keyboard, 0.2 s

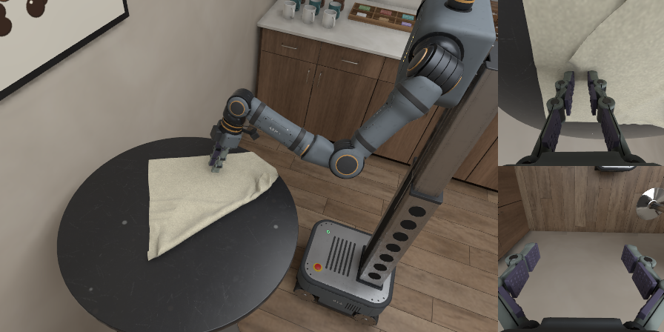R 371 490 1387, 0 100 0, -38 0 -93, 106. L -63 805 762, -32 94 -12, 35 0 -94, 18. Camera 1908, 4 73 69, 100 -5 0

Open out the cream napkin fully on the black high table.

L> d1 s1 x5
